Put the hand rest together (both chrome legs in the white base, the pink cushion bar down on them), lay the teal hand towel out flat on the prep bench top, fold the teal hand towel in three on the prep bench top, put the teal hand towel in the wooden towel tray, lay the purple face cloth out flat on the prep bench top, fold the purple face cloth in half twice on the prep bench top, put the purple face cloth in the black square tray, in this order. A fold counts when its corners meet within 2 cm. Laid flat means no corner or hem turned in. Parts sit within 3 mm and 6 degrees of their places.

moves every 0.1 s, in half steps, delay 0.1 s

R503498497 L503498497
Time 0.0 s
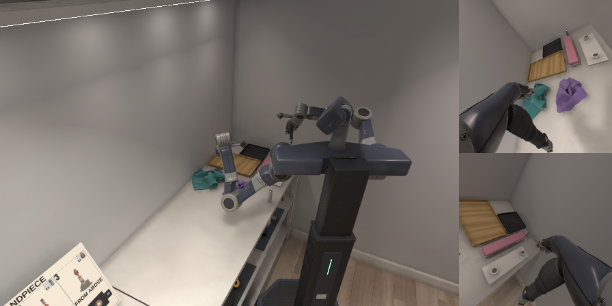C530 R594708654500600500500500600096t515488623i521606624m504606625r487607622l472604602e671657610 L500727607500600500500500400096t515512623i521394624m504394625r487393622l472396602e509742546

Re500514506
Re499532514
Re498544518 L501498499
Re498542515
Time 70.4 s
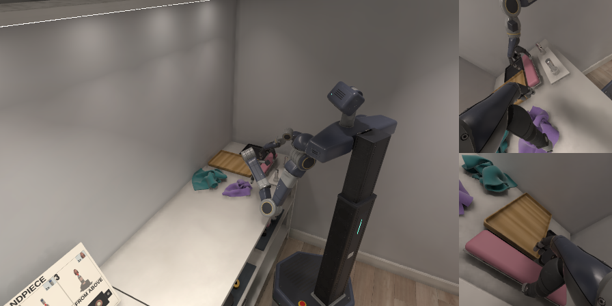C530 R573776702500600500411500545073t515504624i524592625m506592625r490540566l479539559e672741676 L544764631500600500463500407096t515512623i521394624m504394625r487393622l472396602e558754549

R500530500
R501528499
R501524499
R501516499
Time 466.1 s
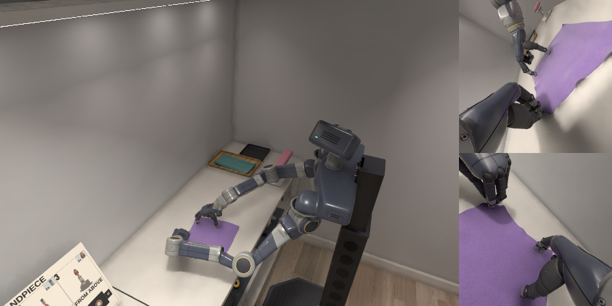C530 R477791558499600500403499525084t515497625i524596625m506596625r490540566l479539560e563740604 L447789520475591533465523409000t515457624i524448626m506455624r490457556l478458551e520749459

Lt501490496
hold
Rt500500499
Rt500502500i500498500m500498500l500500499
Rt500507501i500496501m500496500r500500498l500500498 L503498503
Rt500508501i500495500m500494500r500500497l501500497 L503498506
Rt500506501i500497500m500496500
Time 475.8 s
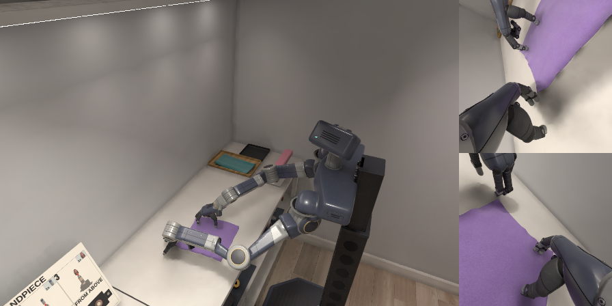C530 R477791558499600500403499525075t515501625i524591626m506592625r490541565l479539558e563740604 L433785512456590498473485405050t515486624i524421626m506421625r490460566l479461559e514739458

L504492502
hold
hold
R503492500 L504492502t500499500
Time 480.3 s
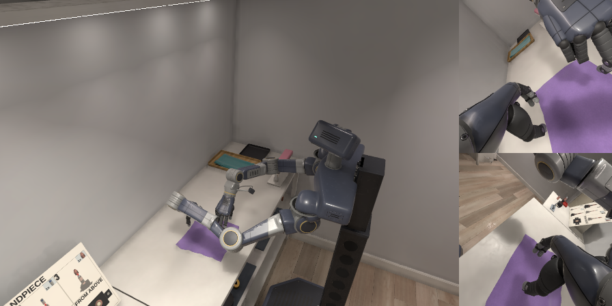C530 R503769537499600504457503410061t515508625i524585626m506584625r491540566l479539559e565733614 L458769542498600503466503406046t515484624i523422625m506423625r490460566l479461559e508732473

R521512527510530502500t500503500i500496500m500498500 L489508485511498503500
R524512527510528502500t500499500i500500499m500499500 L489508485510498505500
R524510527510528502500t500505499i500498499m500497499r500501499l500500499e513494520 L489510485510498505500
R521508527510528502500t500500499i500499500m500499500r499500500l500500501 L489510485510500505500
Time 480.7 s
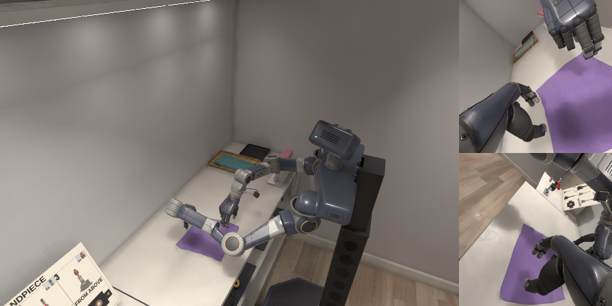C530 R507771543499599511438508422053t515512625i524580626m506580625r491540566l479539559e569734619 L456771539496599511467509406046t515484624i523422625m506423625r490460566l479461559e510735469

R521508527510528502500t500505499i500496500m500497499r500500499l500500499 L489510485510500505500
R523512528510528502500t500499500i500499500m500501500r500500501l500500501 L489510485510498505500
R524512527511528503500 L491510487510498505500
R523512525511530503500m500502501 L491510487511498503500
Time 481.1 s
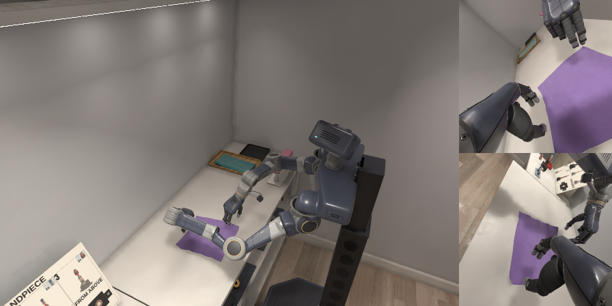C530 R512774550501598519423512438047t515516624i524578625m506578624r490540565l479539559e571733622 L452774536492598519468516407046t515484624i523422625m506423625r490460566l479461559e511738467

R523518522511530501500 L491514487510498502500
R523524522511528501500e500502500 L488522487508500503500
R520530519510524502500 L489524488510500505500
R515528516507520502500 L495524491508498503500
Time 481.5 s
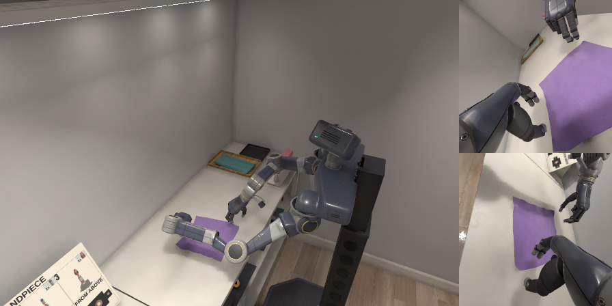C530 R517778555504596526410516458050t515514624i524579625m506580625r490540566l478539560e572734623 L449777533490596526468522408046t515484624i523422625m506423625r490460566l479461559e512740467

R512522511506516500500 L499516493
R508514506506510500500 L502508496503500503500
R506506503
hold
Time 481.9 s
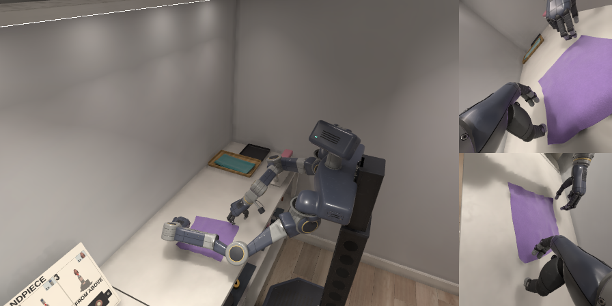C530 R519783558507595530406516470050t515514624i524579625m506580625r490540566l478539560e572736622 L448781531488594531468525409046t515484624i523422625m506423625r490460566l479461559e514743466

hold
hold
L507496502500502497500
L513496502502504496500
L521496505504506496500
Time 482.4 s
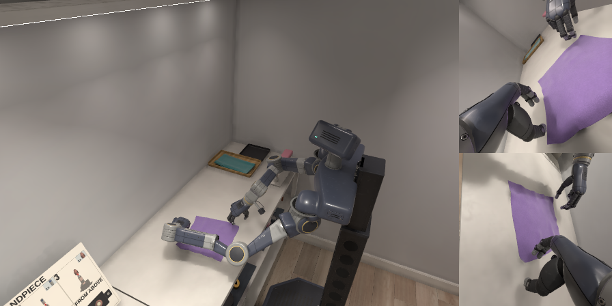C530 R519783558507595530406517471050t515514624i524579625m506580625r490540566l478539560e572736622 L448781531489594531468526409046t515484624i523422625m506423625r490460566l479461559e514743466

L531498507505508493500
L539498508505512490500
L545498511506514489500
L546498512508514490500e503508500
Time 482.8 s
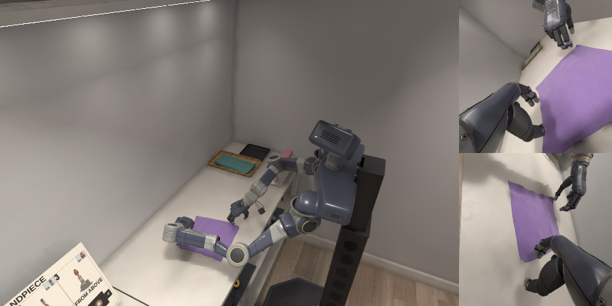C530 R519783558507595530406517470050t515514624i524579625m506580625r490540566l478539560e572736622 L454781533496594535463531412046t515484624i523422625m506423625r490460566l479461559e515744466

L545498514509514489500
L543498512508514488500
L543498512506512489500
L543502512506512489500
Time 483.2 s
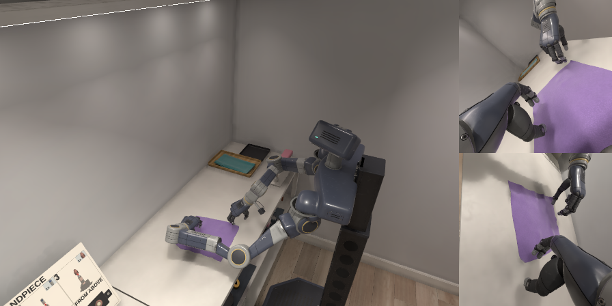C530 R519783558507595530406517470050t515514624i524579625m506580625r490540566l478539560e572736622 L464781535508591540457539419046t515484624i523422625m506423625r490460566l479461559e516747467

L542508511506512489500
L533516510
L525522507
L517518504
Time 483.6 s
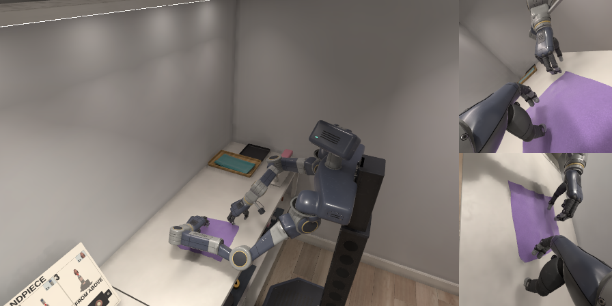C530 R519783558507595530406517470050t515514624i524579625m506580625r490540566l478539560e572736622 L473783538517589543454545424046t515484624i523422625m506423625r490460566l479461559e518751467

L511512503
L506508500
L503508500
L503506503
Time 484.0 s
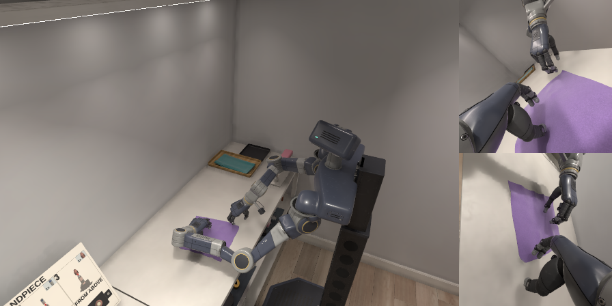C530 R519783558507595530406517470050t515514624i524579625m506580625r490540566l478539560e572736622 L475786538517589543454545424046t515484624i523422625m506423625r490460566l479461559e520753467

L503504503
hold
L504502502
L504502502
Lt500501500
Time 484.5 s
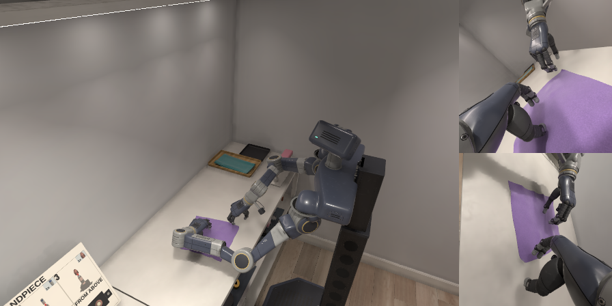C530 R519783558507595530406517470050t515514624i524579625m506580625r490540566l478539560e572736622 L475787539516589543454545423045t515483624i523422625m506423625r490460566l479461559e520753468

hold
R504508502
R506518500 Lt501502500
R506520500
R503516500
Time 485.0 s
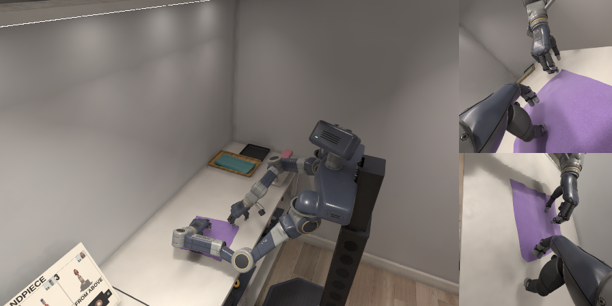C530 R520786558507595530406517470050t515514624i524579625m506580625r490540566l478539560e573737622 L475787539516589543454545423045t515483624i523422625m506423625r490460566l479461559e520753467

R504514502
R507510502
R511504503e504498507
R512500505 Lt501503500
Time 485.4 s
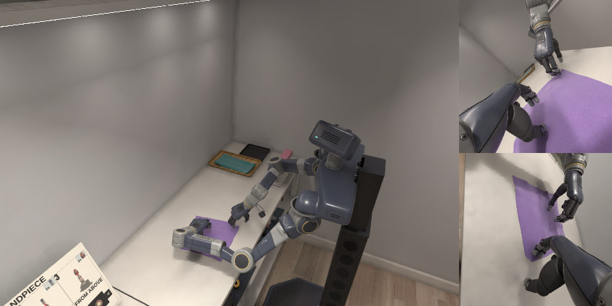C530 R520789558507595530406517470050t515514624i524579625m506580625r490540566l478539560e574739622 L475787539516589543454545423045t515483624i523422625m506423625r490460566l479461559e520753467

R512500505
R515500502 Lt501503501
R517500504
R515502505
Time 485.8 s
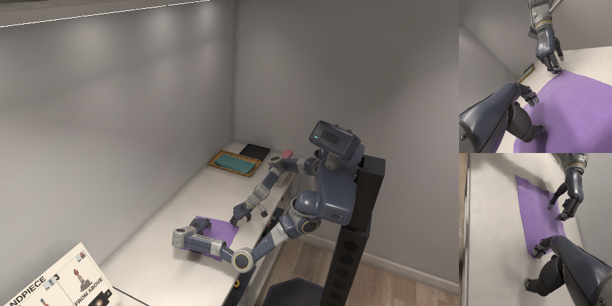C530 R523789559507595530406517470050t515514624i524579625m506580625r490540566l478539560e575739623 L475787539516589543454545423046t515483624i523422625m506423625r490460566l479461559e520754467

R512500505
R511500503
R510500505
R508500503
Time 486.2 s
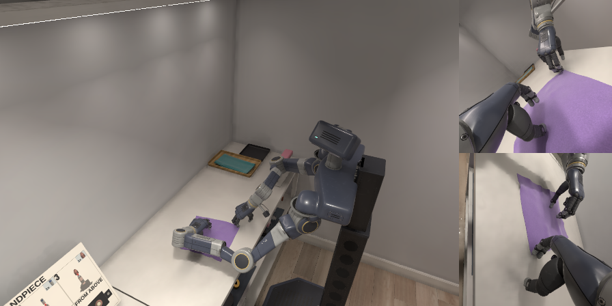C530 R526789560507595530406516471050t515514624i524579625m506580625r490540566l478539560e577740625 L475787539516589543454545423046t515483625i523422625m506423625r490460566l479461559e520753467

R507500502
R506500500
hold
Ri500500501 Lt501503500
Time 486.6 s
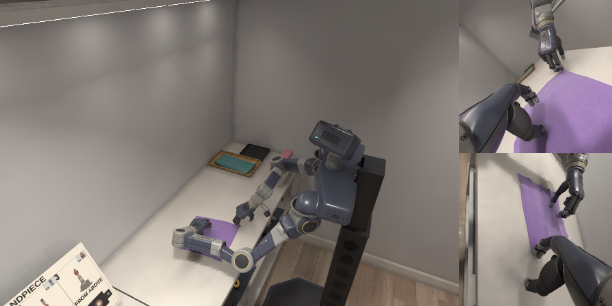C530 R527789560507595530406516470050t515514624i523579625m506580625r490540566l478539560e577740625 L475787539516589543454545423046t515483625i523422625m506423625r490460566l479461559e520753467

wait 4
Ri501501500 Lt501503500
hold
Lt501504500
R504500502
R507500502
R511498501i500500499
R514496504i500500499
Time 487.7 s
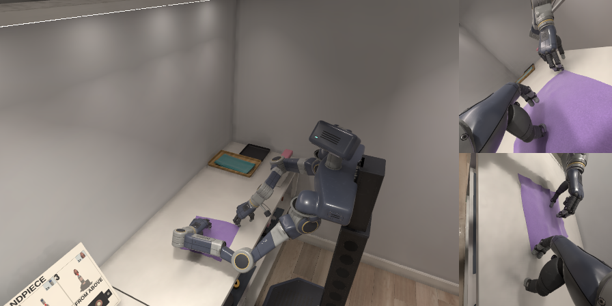C530 R527789560507595530406516471051t515514624i524580626m506580625r490540566l478539560e578740625 L475787539516589543454545423046t515484624i523422625m506423625r490460566l479461559e520754468

R515492505 Lt501503501
R514488506
R510480505i500499501
R501472501
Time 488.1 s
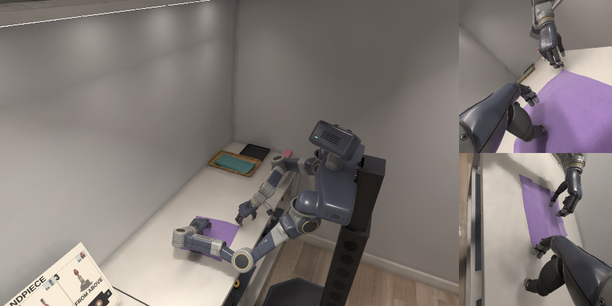C530 R530787561507595530406516470051t515514624i524580625m506580625r490540566l478539560e579740627 L475787539516589543454545423046t515484625i523422625m506423625r490460566l479461559e520754467

R494470497e487480498
R494480497
hold
Lt501504500
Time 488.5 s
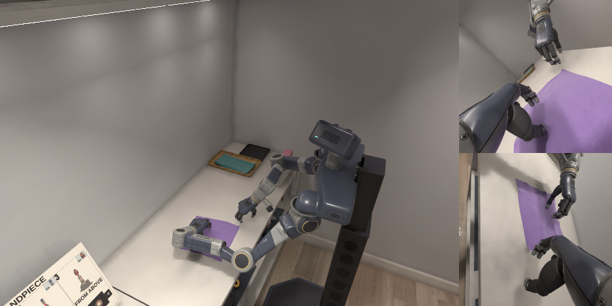C530 R529782561507595530406517470050t515514624i524579626m506580625r490540566l478539560e577737627 L475787539516589543454545423046t515484625i523422625m506423625r490460566l479461559e520753468

R503498500
R501498499i500499500
R497494497497498500500t500505500i500496499m500497499r500500499l500500499 L503500500
R493488493497494500500t500502501i500499500m500498500r499500500 L500494500
R489480488494486500500t500504500i500498500m500498500r500500499 L497486500
R482474484493480498500t499500500i500501500r500500501l501500500 L494478500501500501500t500501500
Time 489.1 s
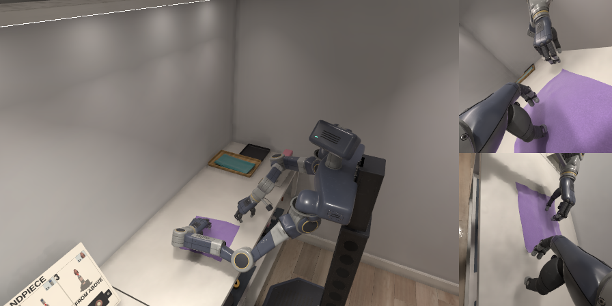C530 R528780560506595529407516467046t515516625i524577626m506578625r490540566l478539559e577736627 L474787539517589542454545423049t516486625i523422625m506423625r490460566l479461559e520753468

R477474480492476500500 L486480496498494507500t499498500
R476478476490472498500t500499500 L478486493495486512500t499497499
R474482475490472498500 L471492489494482514500e502496479
R473486476489472499500 L467496487492482515500t500498500
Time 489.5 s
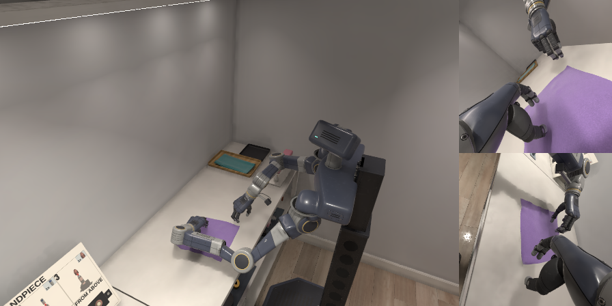C530 R522775555503597524416515448045t515517624i524577625m506577625r490540567l479539559e576734626 L470783538508591541457541420047t515485624i523422625m506423625r490460566l479461559e520752466

R471488477489472499500r500500499 L462498488492480518500
R471490477490472498500 L465502491492480518500
R470488476489472499500e485492489 L468502491492480518500
R470486473489472499500 L467500490492480518500
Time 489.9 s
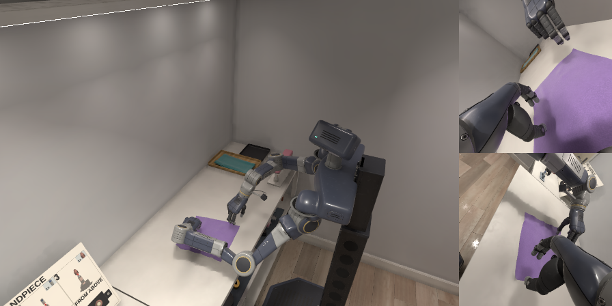C530 R515773549500599516429512430045t515517624i524577625m506577625r490540566l479539559e574734625 L461784535491593536465530411046t515483624i523422625m506423625r490460566l479461559e521752462

R470490470489472499500 L468500491495484515500
R470496470489470497500 L471504491497488511500
R469500469489470497500 L475508490498492507500
R466502466489472499500 L479508492
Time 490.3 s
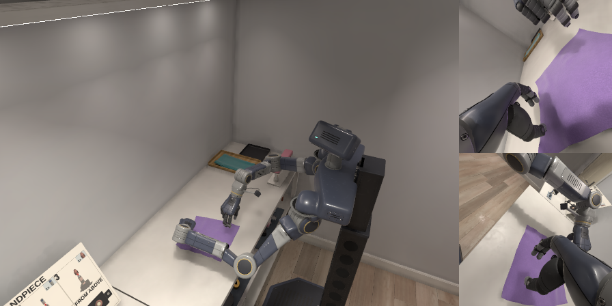C530 R508771542499600508447506415045t515517624i524577625m506577625r490540566l479539559e569733620 L453785533478593530473524407046t515483624i523422625m506423625r490460566l479461559e522753460

R466504469492476500500 L485508495
R472504474492478500500 L489506494
R481500482494484500500 L493504495
R489498491497492500500 L496502498
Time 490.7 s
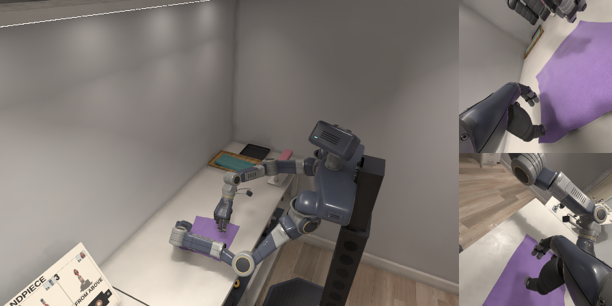C530 R500773535500600501463501407045t515517624i524577625m506577625r490540566l479539559e564734612 L449787531477593530473524407046t515483624i523422625m506423625r490460566l479461559e520751462

R497498497499496501500 L493504498
L489506497
L489506497
L489506497
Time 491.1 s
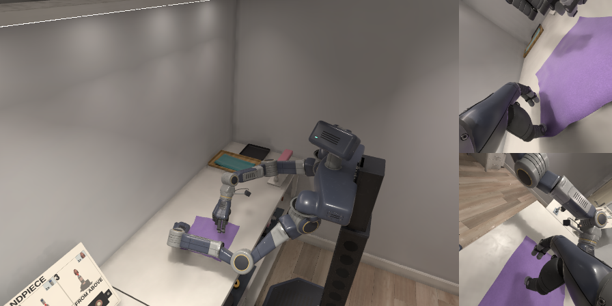C530 R499772534500600500466500406045t515517624i524577625m506577625r490540566l479539559e563734609 L446788530477593530473524407046t515483624i523422625m506423625r490460566l479461559e519750463

R501498501 L492506497
L494506497
L496506498t499502500
L497504500t499504500
